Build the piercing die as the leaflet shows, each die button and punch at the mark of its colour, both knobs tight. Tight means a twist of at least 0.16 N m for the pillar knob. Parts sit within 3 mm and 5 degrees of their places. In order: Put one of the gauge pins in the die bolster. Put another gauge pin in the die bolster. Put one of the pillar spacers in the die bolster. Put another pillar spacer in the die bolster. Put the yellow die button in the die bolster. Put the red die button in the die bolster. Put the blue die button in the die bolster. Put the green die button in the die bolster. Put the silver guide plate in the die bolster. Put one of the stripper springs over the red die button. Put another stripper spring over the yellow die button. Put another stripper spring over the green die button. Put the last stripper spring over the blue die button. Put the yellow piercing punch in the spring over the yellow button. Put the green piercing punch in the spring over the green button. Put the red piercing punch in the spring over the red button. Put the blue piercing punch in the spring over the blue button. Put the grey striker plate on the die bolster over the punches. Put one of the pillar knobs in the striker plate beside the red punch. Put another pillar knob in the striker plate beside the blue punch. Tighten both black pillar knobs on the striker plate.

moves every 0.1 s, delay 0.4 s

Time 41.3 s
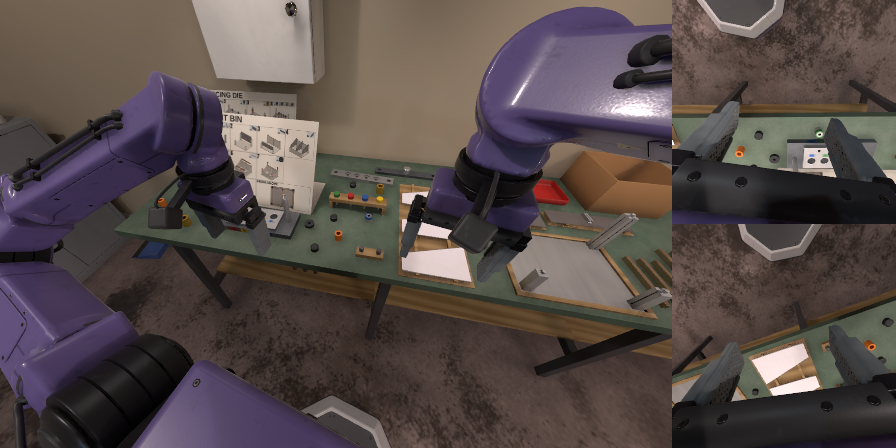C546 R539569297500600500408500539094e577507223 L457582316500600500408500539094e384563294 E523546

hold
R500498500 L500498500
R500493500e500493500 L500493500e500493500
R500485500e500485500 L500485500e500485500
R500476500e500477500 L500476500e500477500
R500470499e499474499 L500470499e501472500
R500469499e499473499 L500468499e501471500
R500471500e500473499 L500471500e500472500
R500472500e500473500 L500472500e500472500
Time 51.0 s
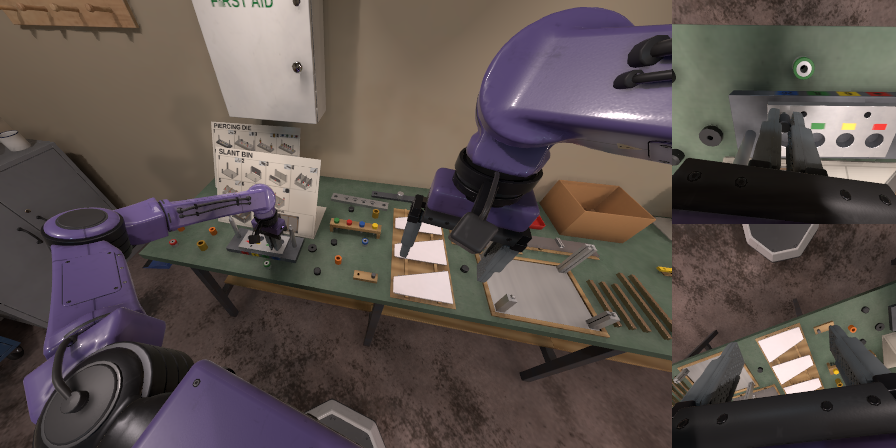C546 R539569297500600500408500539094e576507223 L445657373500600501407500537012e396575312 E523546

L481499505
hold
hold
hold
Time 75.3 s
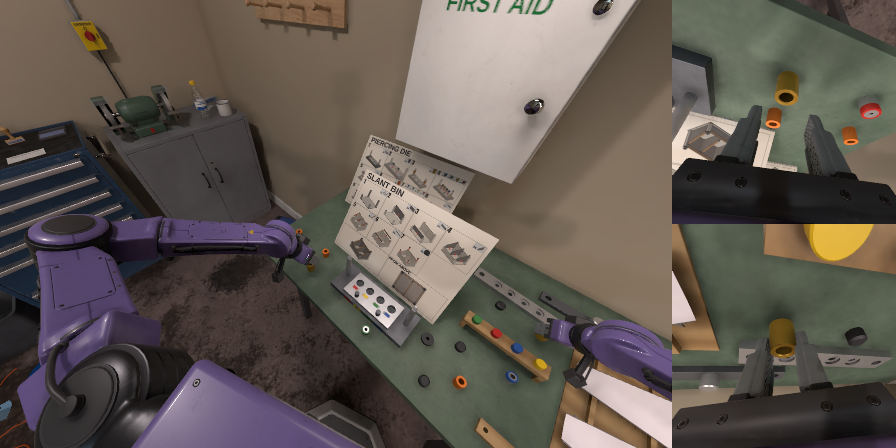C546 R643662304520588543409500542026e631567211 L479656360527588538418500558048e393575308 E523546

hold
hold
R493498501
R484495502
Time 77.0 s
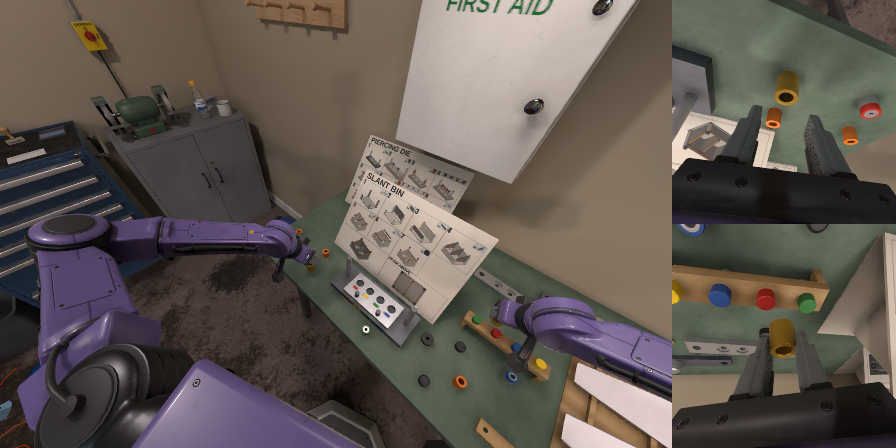C546 R602644308520588542410500543026e628556221 L479656360527588538418500558048e393575308 E523546

R436482505e465477542
R438483505e462478540
R442485504e461481535
R453489503e468487527
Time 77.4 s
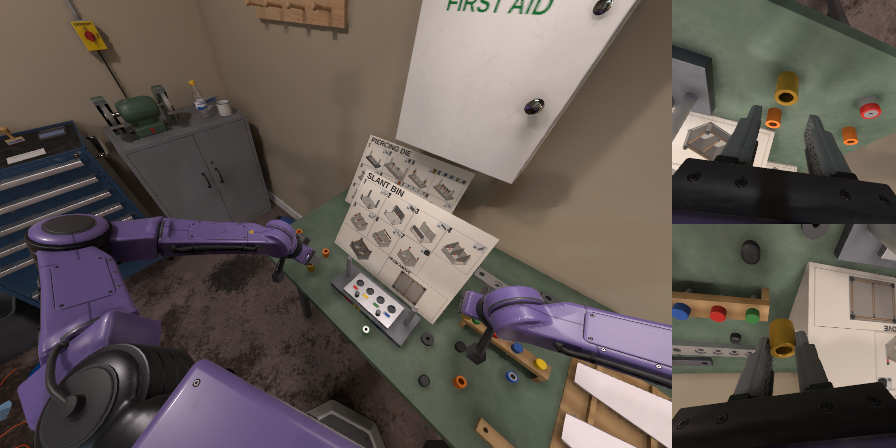C546 R581638310521588542410500543026e621547235 L479656360527588538418500558048e393575308 E523546

R467494502
R482497501
hold
hold
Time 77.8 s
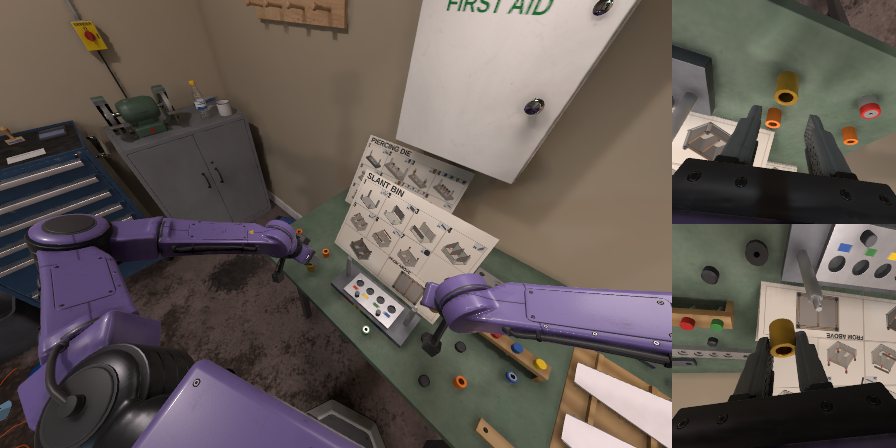C546 R560632312521588542410501543026e608539250 L479656360527588538418500558048e393575308 E523546

hold
hold
R500504500
R500509499
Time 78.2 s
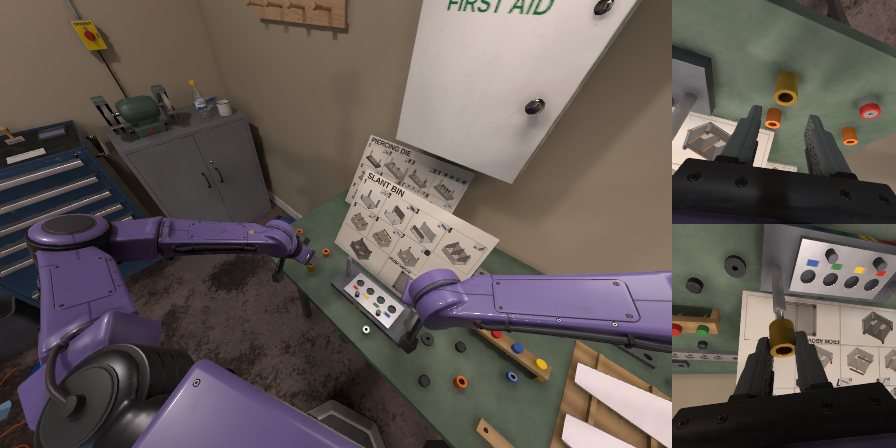C546 R551630312520588542409500543026e602537254 L479656360527588538418500558048e393575308 E523546

R500516499
R500522500
R500530500e496517516
R500537500e497522518
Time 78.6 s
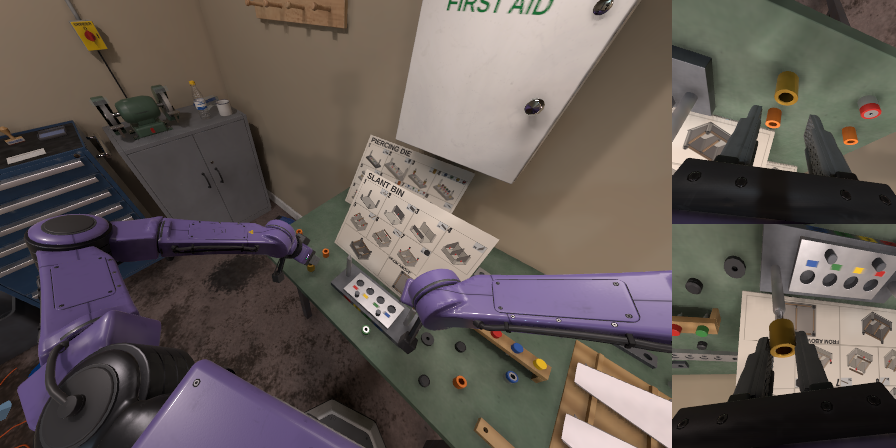C546 R551631312520588542409500542026e602537255 L479656360527588538418500558048e393575308 E523546

R500543499e497527520
R500546499
R500545499
R500539499
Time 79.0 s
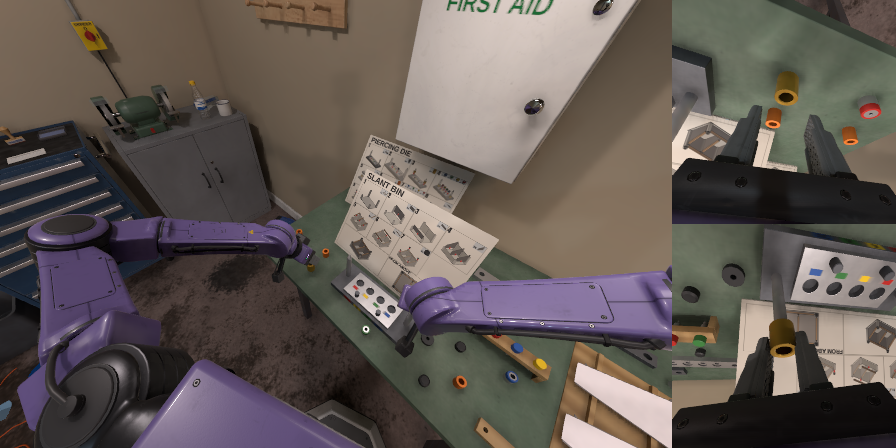C546 R551638312520588542409500542026e600540258 L479656360527588538418500558048e393575308 E523546

R500528499
R500516499
R500507500
R500502500
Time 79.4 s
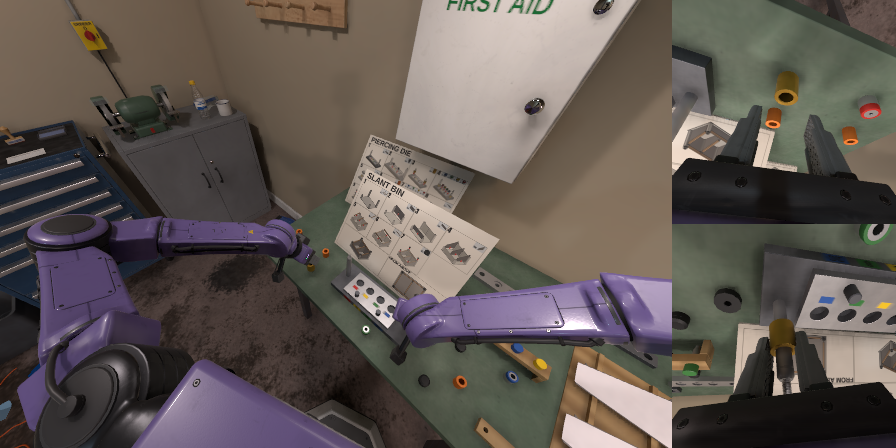C546 R551653312520588542410500543026e599550265 L479656360527588538418500558048e393575308 E523546

hold
L500500500
hold
hold
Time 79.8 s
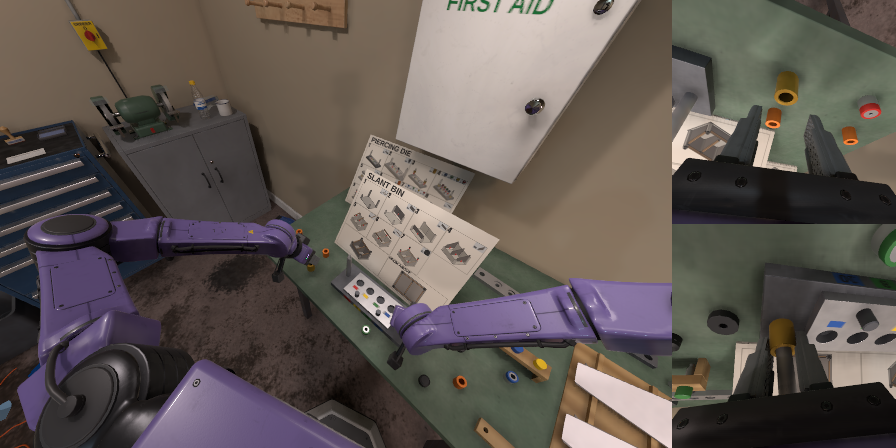C546 R551660312520588543409500542026e597554268 L479656360527588538418500558048e393575308 E523546

R500502500500500500514
R500502500500500500509
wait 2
R500496499 L500499500501501500500
R500490499 L500499500501503500500
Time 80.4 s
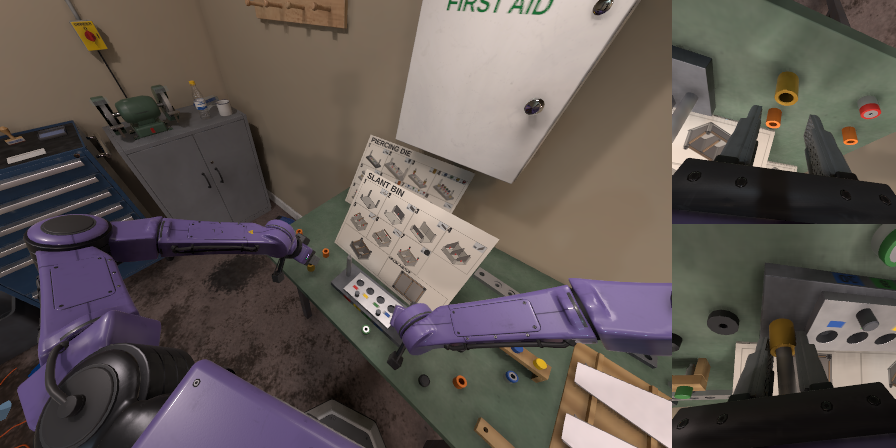C546 R551660312520588543409500543038e597554269 L479656360527588538418500558048e393575308 E523546

R500478500e505487491 L500500500500507500500
R500463501e507477485 L501500499500511500500
R500452501e508470479 L500500499500512500500
R500445501e507466475 L500499499500511500500
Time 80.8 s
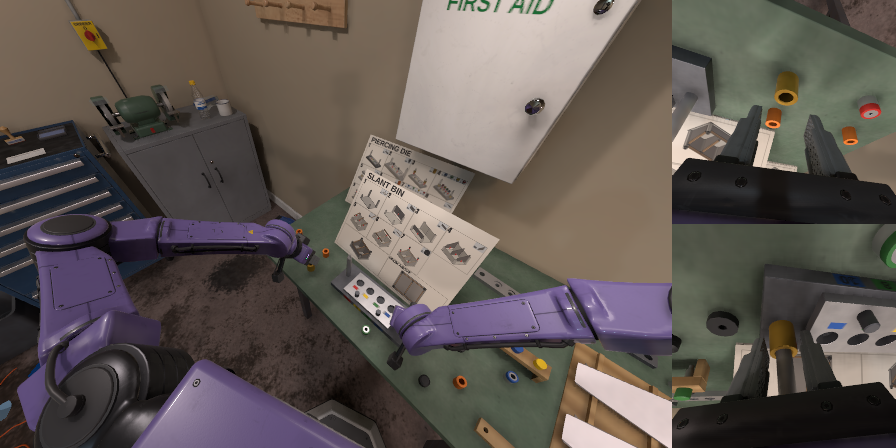C546 R551661312520588543409500543035e597555269 L479656360527588539419500558048e393575308 E523546

R504446499e509468472 L500500500500507500500
R510451498e513473469 L500500500500504500500
R523464495e522483465
R540480491e532496459
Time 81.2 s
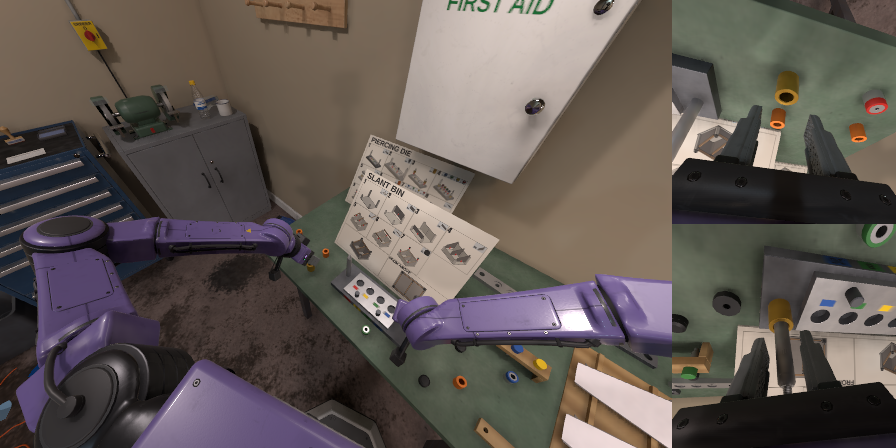C546 R551650312520588543409500542035e599548264 L479656359531588536425499566048e392575307 E523546

R553494488500500500505e540508454
R561504485e543517449
R564510485e541523446
R565512485e537527443
